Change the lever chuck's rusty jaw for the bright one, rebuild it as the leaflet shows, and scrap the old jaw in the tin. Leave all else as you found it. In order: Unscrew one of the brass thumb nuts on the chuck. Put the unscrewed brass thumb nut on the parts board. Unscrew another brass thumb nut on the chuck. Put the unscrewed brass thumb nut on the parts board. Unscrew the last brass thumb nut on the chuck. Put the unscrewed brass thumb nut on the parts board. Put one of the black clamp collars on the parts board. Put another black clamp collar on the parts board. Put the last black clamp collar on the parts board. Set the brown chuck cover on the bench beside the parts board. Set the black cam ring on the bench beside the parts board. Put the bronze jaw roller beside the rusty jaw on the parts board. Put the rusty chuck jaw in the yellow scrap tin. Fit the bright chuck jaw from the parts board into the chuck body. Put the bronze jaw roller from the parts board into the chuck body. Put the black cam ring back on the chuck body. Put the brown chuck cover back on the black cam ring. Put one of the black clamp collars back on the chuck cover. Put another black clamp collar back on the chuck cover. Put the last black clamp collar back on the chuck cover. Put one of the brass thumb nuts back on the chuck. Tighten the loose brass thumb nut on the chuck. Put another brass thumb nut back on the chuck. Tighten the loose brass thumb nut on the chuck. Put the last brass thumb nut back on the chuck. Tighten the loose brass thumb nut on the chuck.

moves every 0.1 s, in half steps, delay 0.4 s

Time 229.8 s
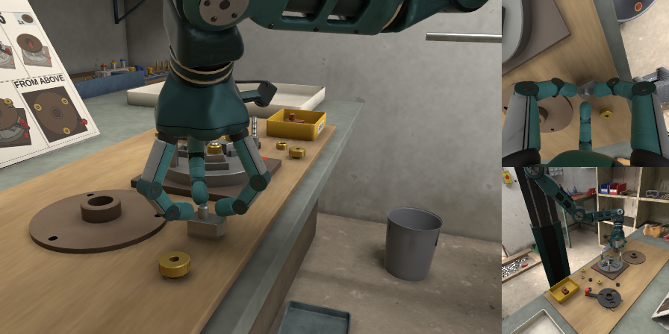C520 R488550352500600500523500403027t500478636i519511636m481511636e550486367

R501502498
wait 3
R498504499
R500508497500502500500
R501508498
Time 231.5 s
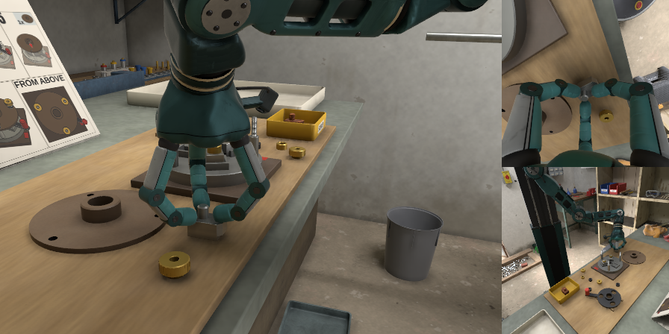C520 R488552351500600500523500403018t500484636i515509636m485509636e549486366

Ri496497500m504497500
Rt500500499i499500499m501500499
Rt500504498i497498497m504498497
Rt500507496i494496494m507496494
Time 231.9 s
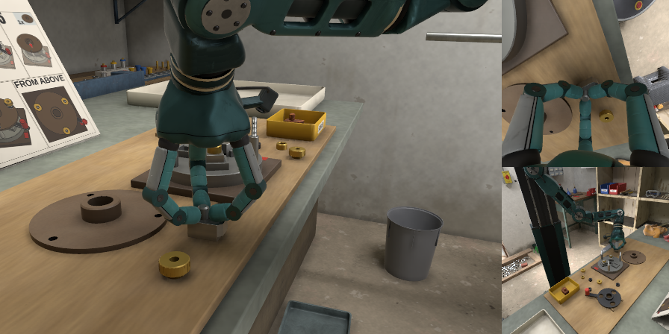C520 R488552351500600500523500403010t500485637i511506637m489506637e549486366

Rt500507496i492495493m509495493
Ri492495494
Rt500504498i493496496m506496496
Ri495497497m505497497
Rt500503498m505497496
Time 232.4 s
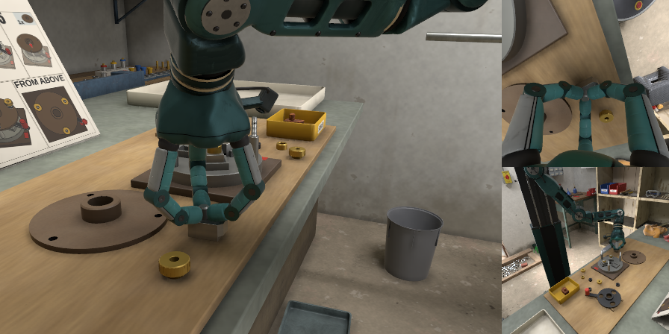C520 R488552351500600500523500403007t500488635i510506636m490506636e549486366

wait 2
R500492500
R500486500
R500480500
R502476501
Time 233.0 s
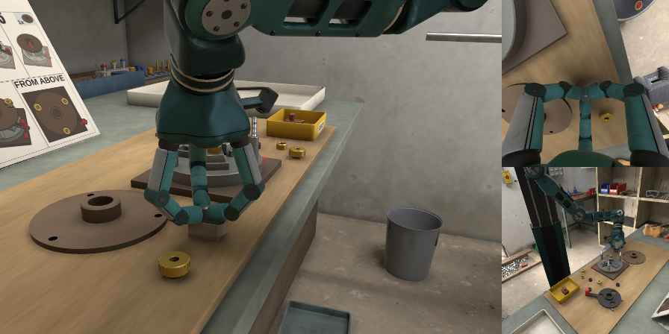C520 R488552351500600500523500403007t500488636i510506636m490506636e549486366

R500462500
R499452502t500505497i493497495m507497495
R494438511i492496495m508496495
R495430524t500506496i492496494m508496494
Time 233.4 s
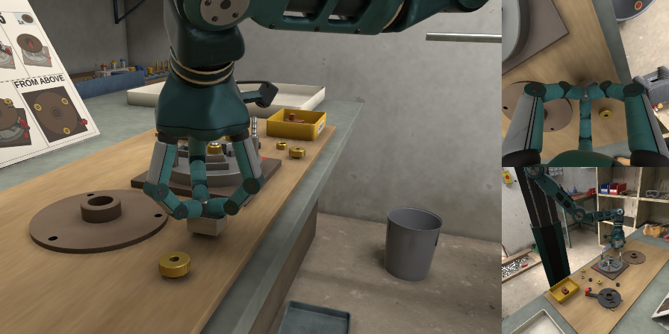C520 R488549351500600500523500403007t500488636i510506636m490506636e550486366

R490426540500494500500i492496494m508496494
R488432556500490500500i492496494m508496494
R484444574i492496494m508496494
R482458587501500498500
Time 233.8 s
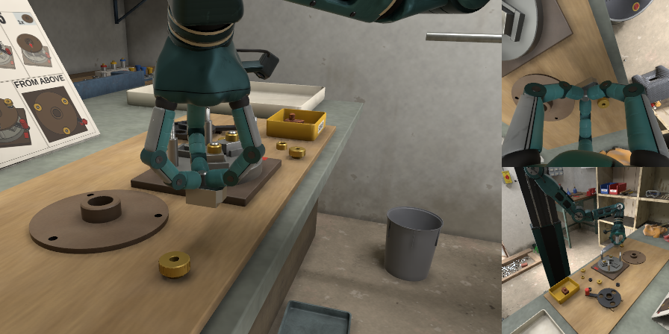C520 R488538353500600500523500403007t500488636i510506636m490506636e549486367

R480476596501510498500
R480488600500516500500
R482496597500512500500
R481500591500506500500i492496494m508497494
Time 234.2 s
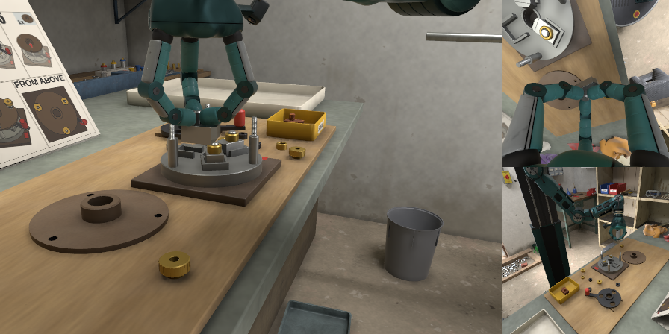C520 R485526365500600500527500404007t500488635i510506636m490506636e548487373

R482508580i492497494m508497494
R485516566502502501500i492497494m508497494
R491524548i492497495m508497495
R495526534i492497495m508497495
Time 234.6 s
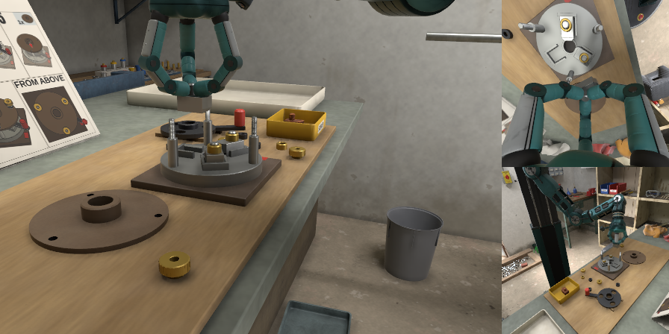C520 R481523385501600500519499402007t500488635i510506636m490506636e545487382

R498524519i492497495m508497495
R500518507i492497494m508497494
R502510501i492497494m508497494
R502504501i492497494m508497494
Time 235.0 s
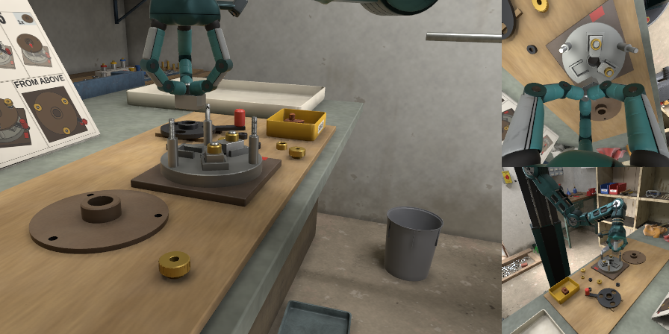C520 R478527397500600500518500402007t500488635i510506636m490506636e545487387

Ri492497495m508497495
Ri492497495m508497495
Ri492497495m508497495
Ri492497494m509497494
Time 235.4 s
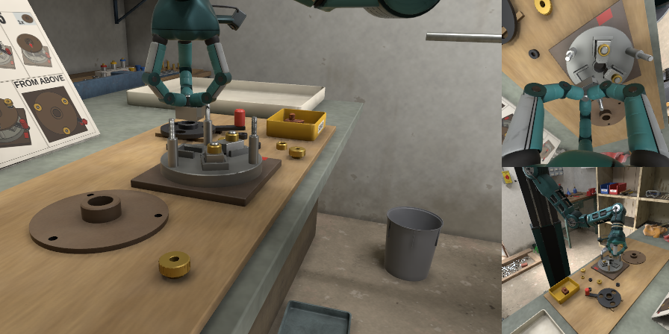C520 R478531399500600500518500402007t500488635i510506636m490506636e545488387

Ri492497494m509497494
Ri492497494m509498494
R500502500i492497494m509498494
R500512500500502500500i492497495m509498495
R500524500500504500500i492497495m509498495
R500534497i491497494m509498494
R500536497i491497494m509498494
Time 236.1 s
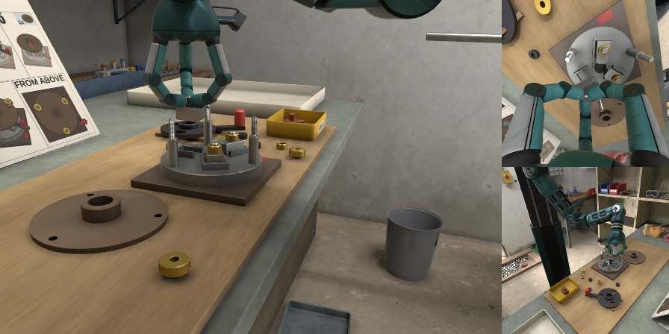C520 R478531399500600500518500402007t500488635i510506636m490506636e545488387

R501530498i491497494m509498494
R500520500i491497494m509498494
R500510500i491497494m509498494
R500504500i491497494m509498494
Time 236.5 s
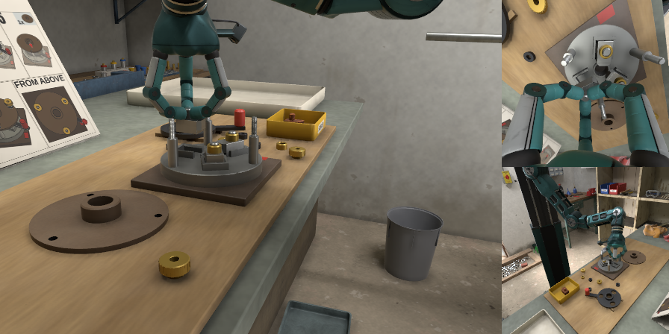C520 R478537399500600500516500401007t500488635i510506636m490506636e546488387

Ri491497494m509498494
R500500500i491497494m509498494
Ri491497494m509498494
Ri491497494m509498494
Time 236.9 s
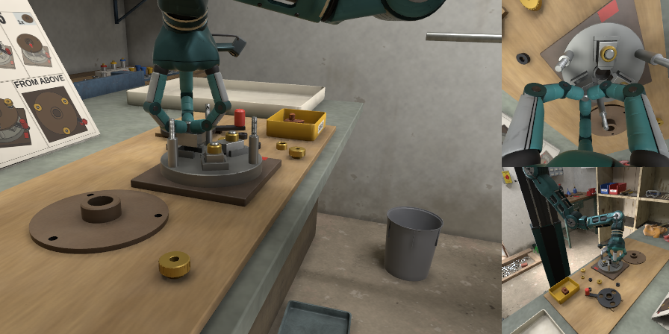C520 R478540399500600500516500401007t500488635i510506636m490506636e546488387

Ri491497494m509498494
Ri491497494m509498494
Ri491497494m509498494
R502500501i491497494m509498494
R502504501500502500500i491498494m509498494
R502508501i491498494m509498494
R499508502i491498494m509498494
R497508500i491498494m509498494
R497508500i491498494m509498494
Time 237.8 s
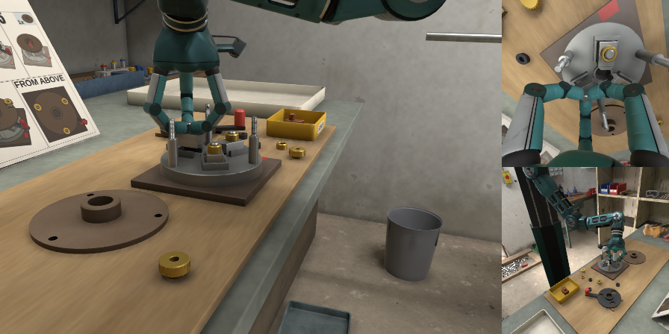C520 R478541399500600500516500401007t500488635i510506636m490506636e546488387

R500508500i491498494m509498494
R502506501i491498494m509498494
R503508500i491498494m509498494
R503508500t500505497i491498494m509498495
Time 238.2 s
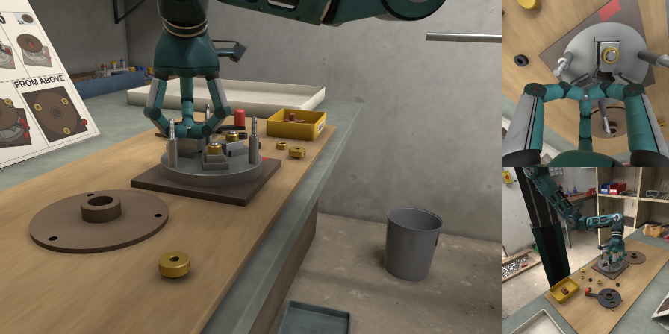C520 R478543399500600500515500401007t500488635i510506636m490506636e546488387

R501504498i491498494m509498495
Ri491498494m509498494
Ri491498494m509498494
Ri491498494m509498494
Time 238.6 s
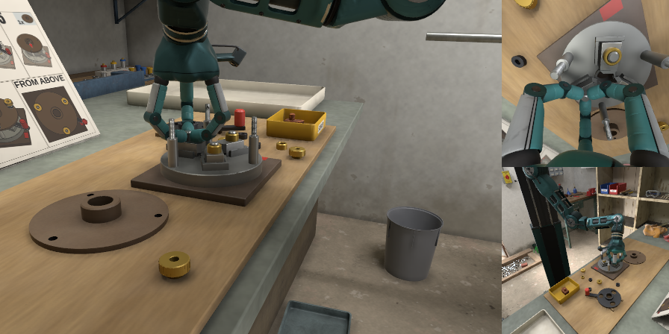C520 R478544399500600500515500401007t500488635i510506636m490506636e546488387

Rt500503498i495499497m505499497
Rt500500501i499500500m501500500
R500500500t500499500i501500500m499500500
Rt500498500i501501500m499501500
Rt500498500i502501500m498501500
Rt500497500i502501500m498501500
Rt500492500i507504500m492504500
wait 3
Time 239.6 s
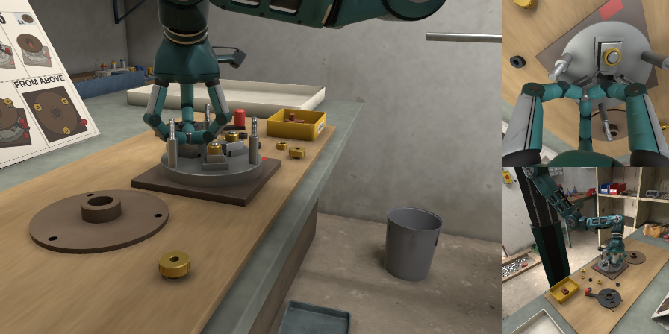C520 R478544399500600500516500401012t500485636i512507636m488507636e546488387

hold
hold
hold
hold
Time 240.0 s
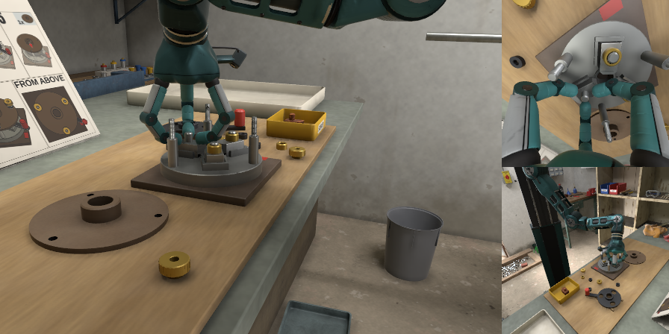C520 R478545399500600500516500401027t500478636i518511636m481511636e546488387

R500492500
R502482501
R502466501
R502452501
R499444502
R497446500
R501458506
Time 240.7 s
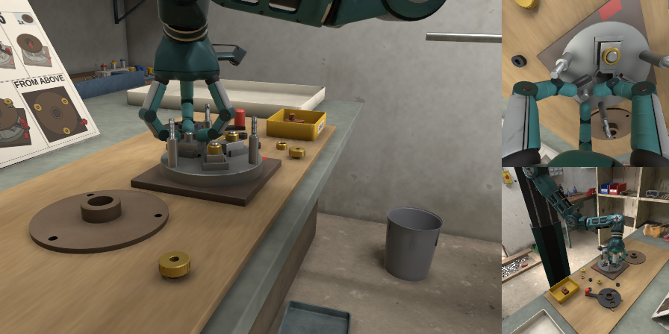C520 R478541399500600500516500401028t500478636i519511636m480511636e546488387

R513472512500496500500
R529482527498494499500
R546488542498492499500
R559492555500490500500
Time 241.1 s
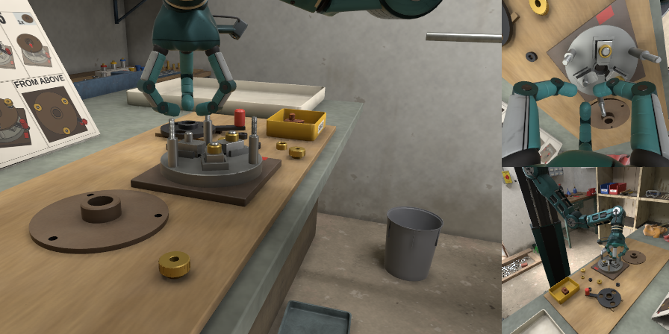C520 R478530400500600500516500401028t500478636i519511636m480511636e545487387

R572496564500488500500
R576500568501486498500
R578502569501486498500
R576512565501486498500
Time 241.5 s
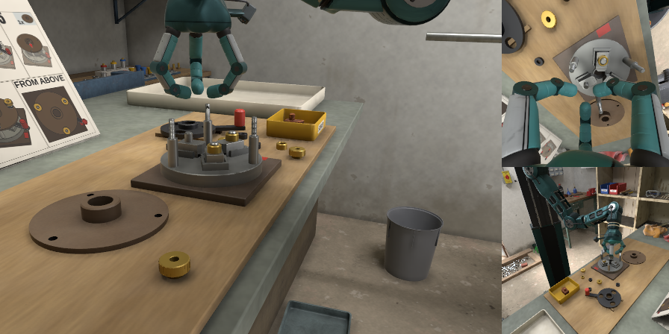C520 R485528406500600499520500402028t500478636i519511636m480511636e552492391

R573524563500488500500
R565540554500488500500
R553552545500490500500
R537562533
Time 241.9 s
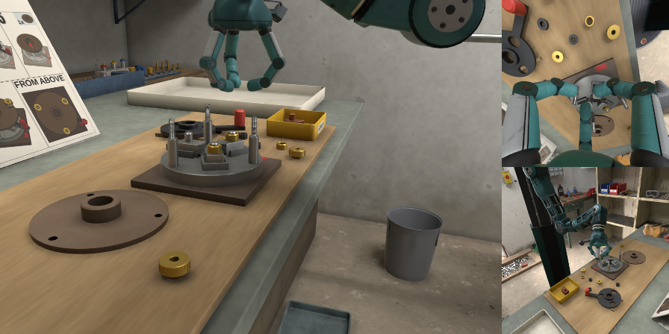C520 R500528420500600500529500404028t500478636i519511636m480511636e566498396

R523566523500496500500
R513562512
R508550506
R506538502
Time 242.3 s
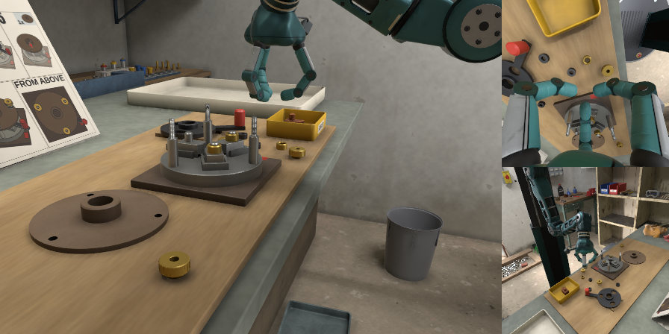C520 R512536430500600499537499407028t500478636i519511636m480511636e579501396

R503526500
R501516498
R500508497
R500504500
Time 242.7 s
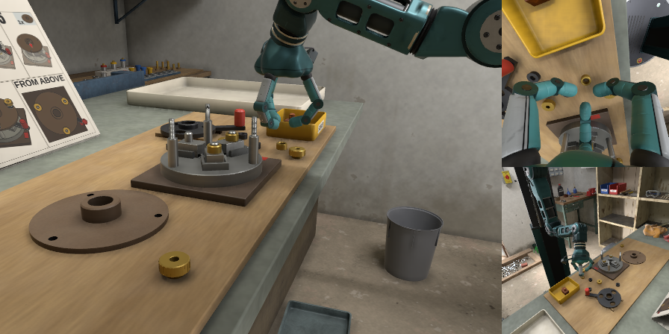C520 R515548433500600499538499408028t500478636i519511636m480511636e583502395

hold
hold
hold
R502512501
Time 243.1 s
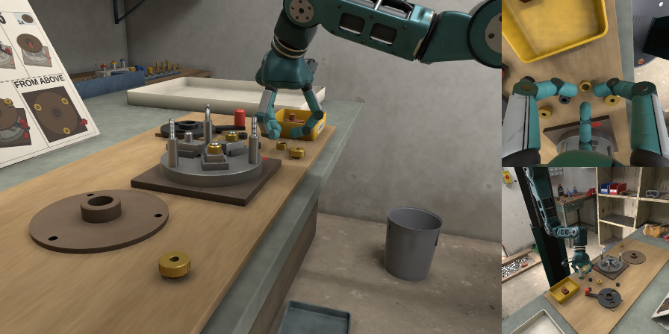C520 R515551432500600499538499407028t500478636i519511636m480511636e584502395

R503524502
R503528502
R500522503
R500514503
hold
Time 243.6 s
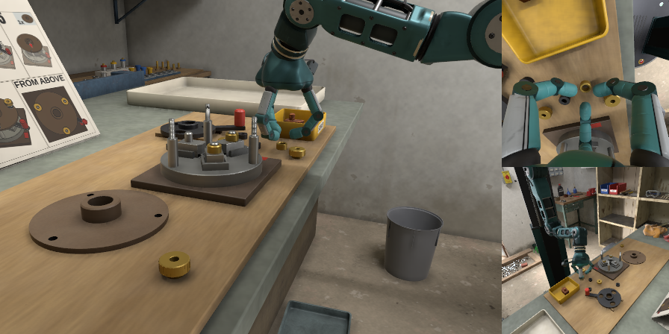C520 R516553433500600499538499407028t500478636i519511636m480511636e584502395

hold
hold
hold
Rt500503500i498499500m502499500
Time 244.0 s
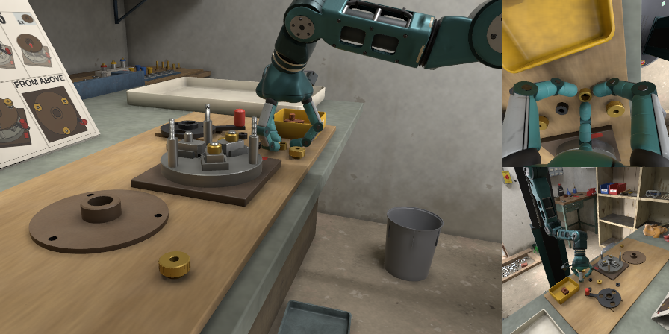C520 R516557433500600499538499407028t500478636i519511636m480511636e584502395

Rt500506500i496498500m504498500
hold
Rt500504500i496498500m504498500
Rt500503500i496498500m504498500
Rt500498500i496498500m501500500
Rt500500499i498499498m503498498
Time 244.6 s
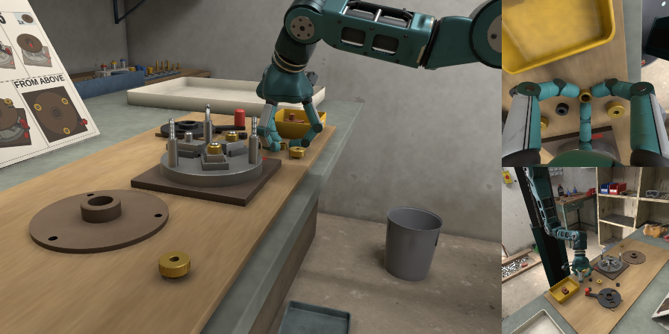C520 R516557433500600499538499407020t500483636i516509636m483510636e584502395

Rt500503497i495497495m506497495
Rt500506496i493496494m509495494
hold
Rt500505498m507496496
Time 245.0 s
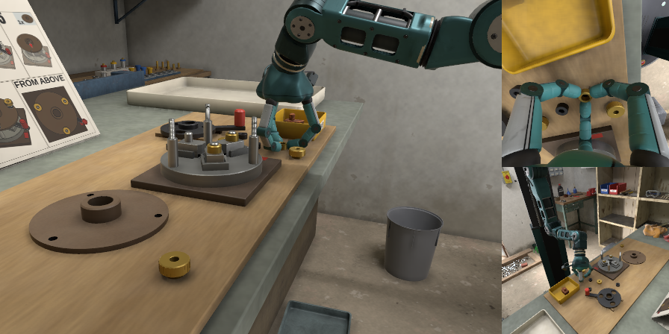C520 R516557433500600499538499407017t500483636i513508636m485509636e584502395

hold
hold
R500494500
R500488500
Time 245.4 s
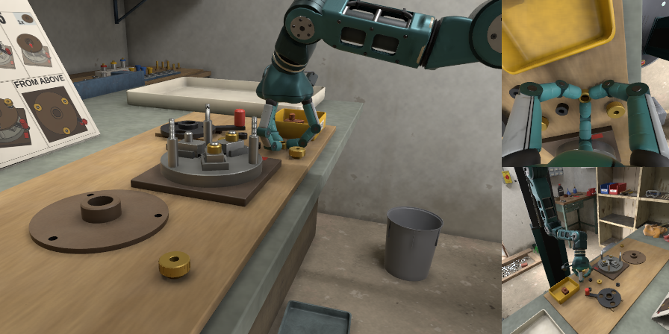C520 R516557433500600499538499407015t500484635i513508635m486508635e584502395

R500480500
R500472500
R498462499
R497454498
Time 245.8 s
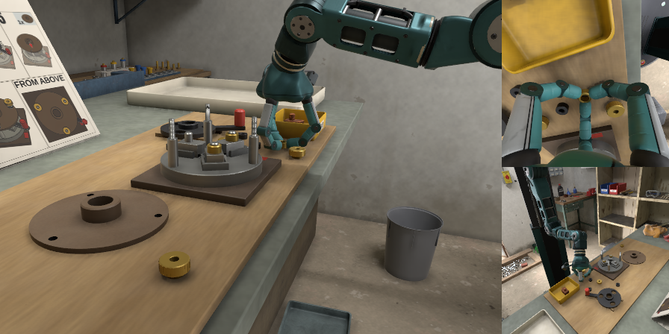C520 R516556433500600499538499407015t500484635i513508635m486508635e584502395

R493440492
R487426488501502498500
R474422475501504498500
R459428464500506500500
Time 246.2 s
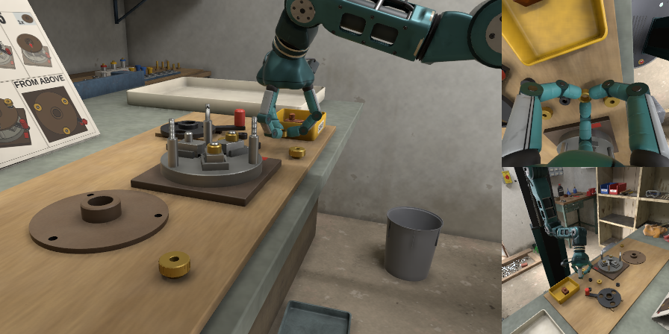C520 R516548433500600500538500407015t500484635i513508635m486508635e583502395

R443444452500506500500
R432460444498508499500
R423476436498510499500
R419488434500510500500
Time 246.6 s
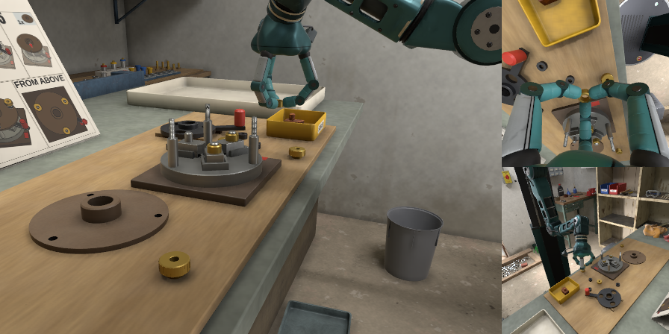C520 R511533428500600500536500407015t500484635i513508635m486508635e576501396

R424496435500510500500t500505497i494496497m507497496
R430500440500510500500
R438504446499508502500
R448508453499506502500
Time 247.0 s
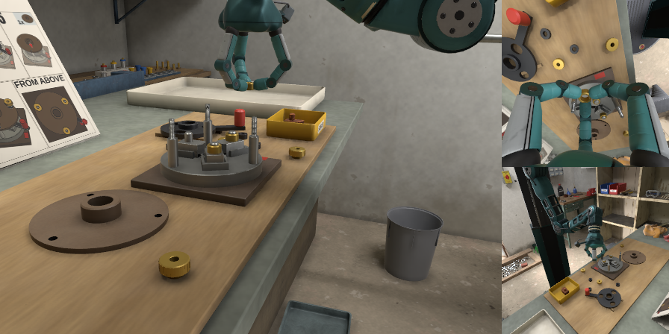C520 R496528416500600500530500404015t500484635i513508635m486508635e561496394

R459510461499506502500
R467510470
R478510479500502500500
R490510487500502500500
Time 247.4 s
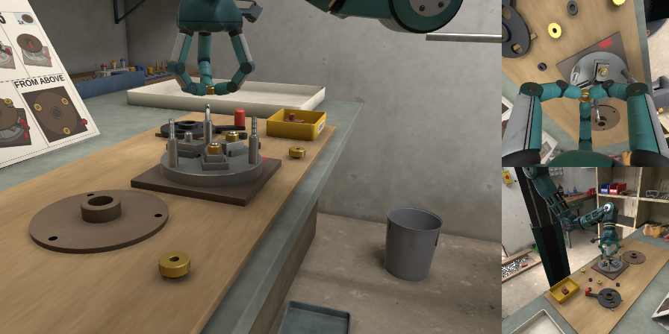C520 R483528405500600500524500403015t500484635i513507636m486508636e550491390

R495508494
hold
hold
hold
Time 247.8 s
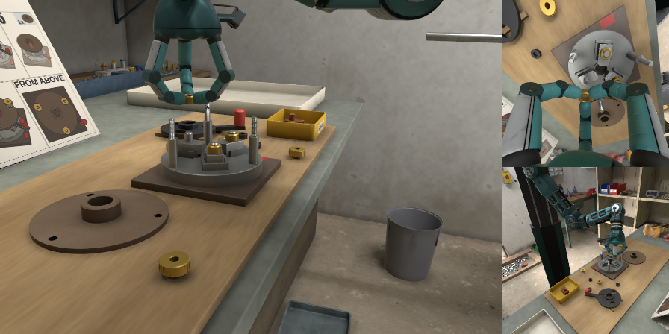C520 R478531400500600500521500402015t500484635i513507636m486508636e546488387

hold
R503506500
R504514498
R504522498
R501522498t500505496m507497495
R500518500m507497496
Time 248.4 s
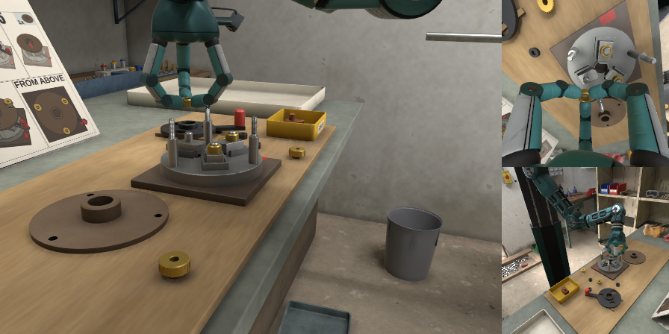C520 R478531399500600500521500402015t500484635i513507636m486508636e546488387

R500514500m507497496
R500510500t500505497m507497496
Rm507497496
Rm507497496
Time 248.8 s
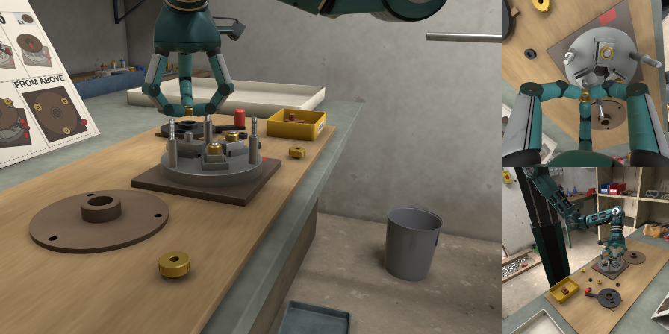C520 R478535399500600500521500402015t500484635i513507636m486508635e547489387

Rm507497496
Rm507497496
Rm508498496
R500500500m508498496
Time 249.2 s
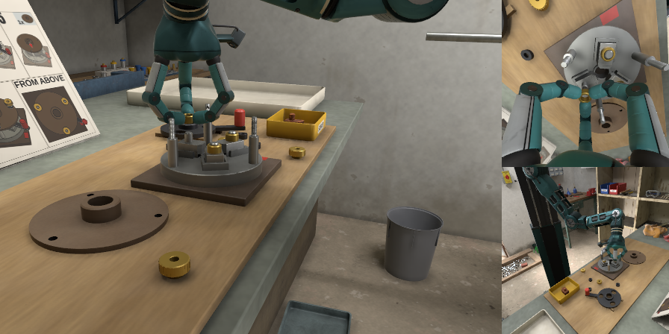C520 R478537399500600500521500402015t500484635i513507636m486508636e547489387

R500504500m508498496
R500508500m508498496
R500510500m508498496
R502510501m508498496
R502510501m508498496
R502510501m508498496
R500510500m508498496
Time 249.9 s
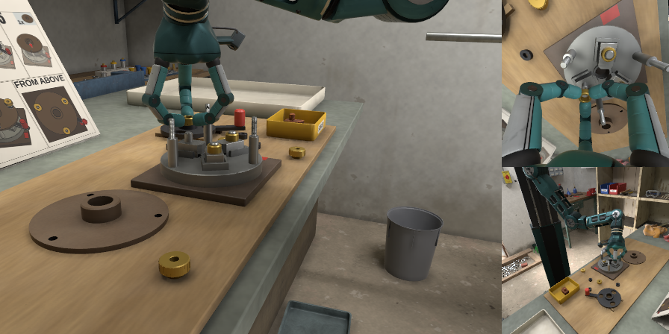C520 R478538399500600500521500402015t500484635i513507636m486508636e547489387

R500510500m508498496
R500510500m508498496
R500510500m508498496
R500512500m508498496
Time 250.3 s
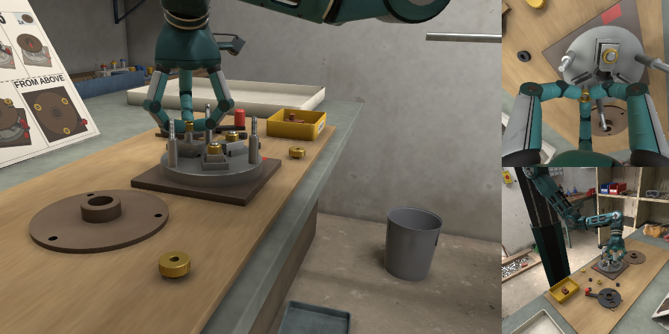C520 R478540399500600500521500402015t500484635i513507636m486508636e547489387

R502512501m508498496
R502510501m508498496
R503510500m508498496
Rm508498496
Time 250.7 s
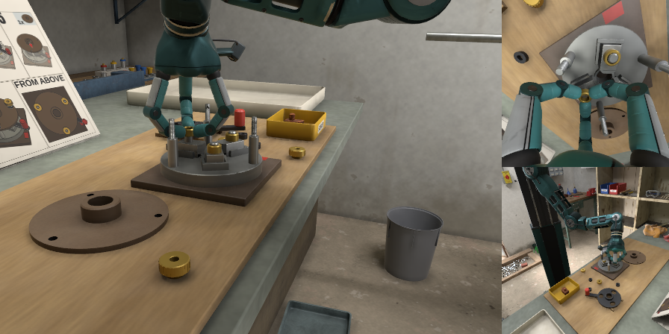C520 R478543399500600500521500402015t500484635i513507636m486508636e547489387

Rm508498496
Rm508498496
Rm508498496
Rt500504498i495498497m506498497
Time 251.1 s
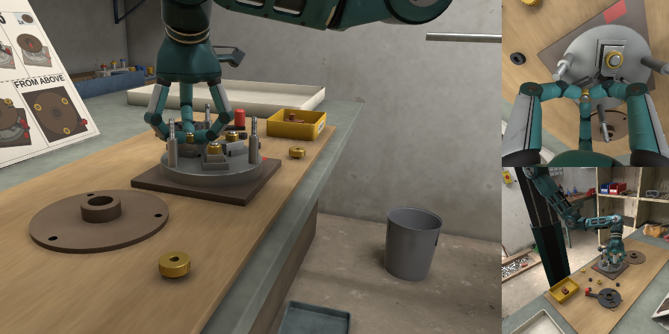C520 R478544399500600500521500402015t500484635i513507635m486508636e548489387

Rt500501499i498499499m502499499
R501500498t500499500i501500500m499500500
Rt500499500i501501500
Rt500498500i502501500m499501500
Rt500498500i502501500m498501500
R500500500t500494500i506503500m495503500
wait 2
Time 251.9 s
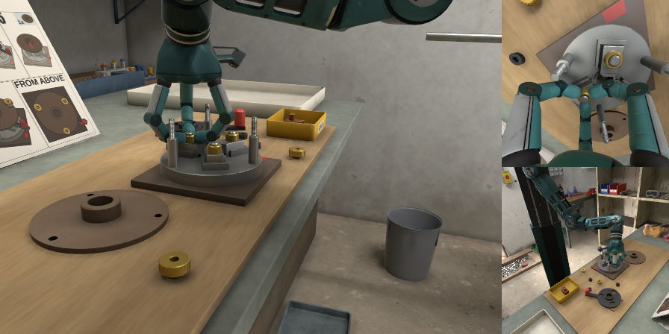C520 R478544399500600500521500402018t500482636i514508636m484509636e548489387

Rt500499501i502501501
hold
Ri501501501
R500496500
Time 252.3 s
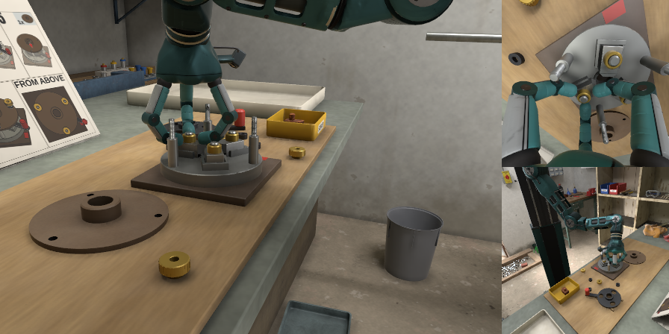C520 R479545399500600500521500402030t500476636i520511636m480512636e548489387

R500486500
R500476500
R500460500
R500452500
R497452500
R497462500
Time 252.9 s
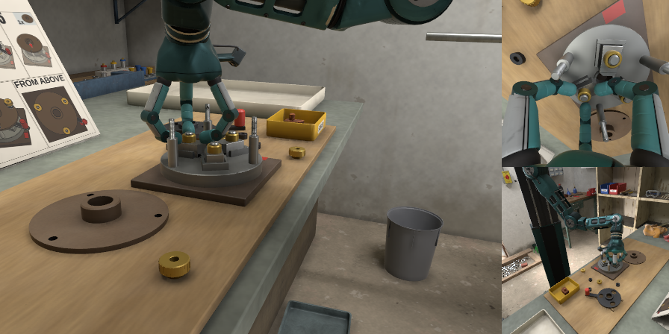C520 R479543399500600500521500402031t500476637i520512637m479512636e548489387

R497478500
R500492500
hold
hold
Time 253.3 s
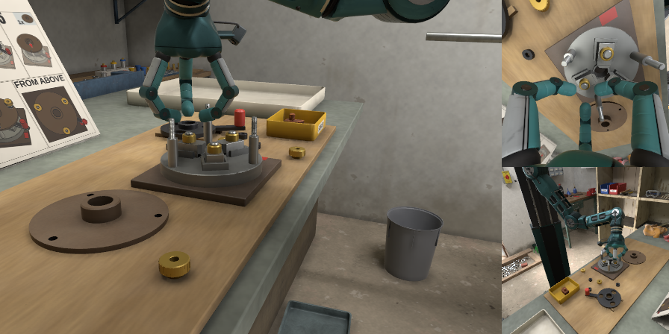C520 R478534399500600500521500402031t500476637i520512637m479512636e546488387

R500484503t500497500i502501500m498501500
R500466507t500492500i507504500m493504500
R495454524t500489505i512507507m488507508
R493456542t500485513i512507513m489507513
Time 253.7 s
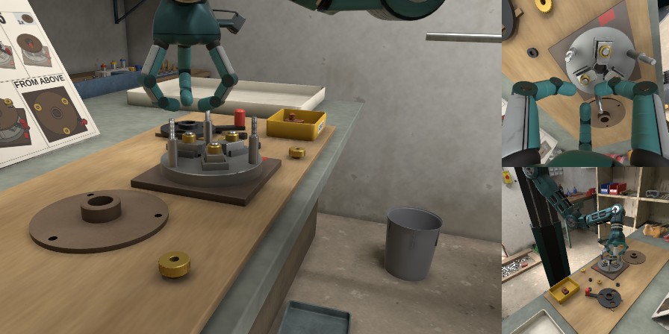C520 R478532399500600500521500402031t500476637i520512637m479512636e546488387

R490468570t500485514i515509514m485508514
R487482590t500484509i516509509m484509509
R484494604t500483504i516509504m484510504
R482498610t500482501i516509501m484509501
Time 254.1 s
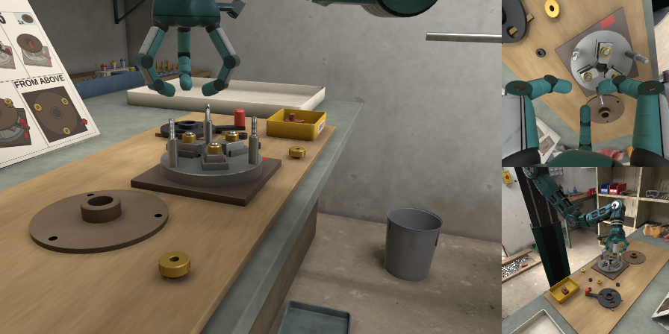C520 R477524403500600500521500402056t500464643i532518644m468518644e544487389

R484504611t500480500i516509500m484509500
R484510608
R484518601
R483528592
